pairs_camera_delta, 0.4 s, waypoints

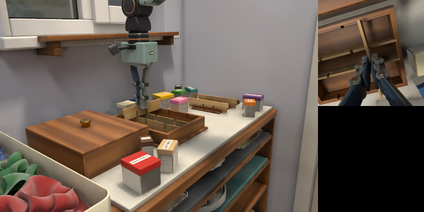R -54 -9 805, 2 96 26, -77 -15 62, 4. Camera 1080, -3 -96 -27

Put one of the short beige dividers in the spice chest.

position x=+2 y=+2 z=+1 grip=-4
